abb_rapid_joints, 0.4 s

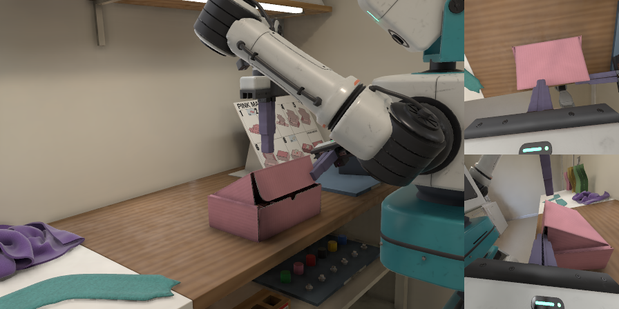R joints 20 31 -5 110 107 -89 -33, 390 -91 108, -7 95 -29, 94 -3 -34, 2. L joints 127 16 -105 87 125 -89 64, 432 38 197, 0 0 -100, -3 -100 0, 0. Torso joints 307. Base. Camera -168 806 380, 67 -72 -20, -74 -67 -4
T_ROB_R: MoveAbsJ [20.0,31.3,-4.6,110.1,107.4,-89.4,-33.3], vmax, fine, tool0;
T_ROB_R: g_MoveTo 1.7;
T_ROB_L: MoveAbsJ [127.1,15.5,-105.2,87.1,125.4,-88.7,64.3], vmax, fine, tool0;
T_ROB_L: g_MoveTo 0.0;
Set_torso [307.3];
Set_base [0.0,0.0,0.0];

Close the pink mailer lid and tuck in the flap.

T_ROB_R: MoveAbsJ [19.1,31.1,-4.1,110.8,106.2,-88.9,-36.7], vmax, fine, tool0;
T_ROB_R: g_MoveTo 0.0;
T_ROB_L: g_MoveTo 0.5;
Set_base [0.1,0.0,0.0];
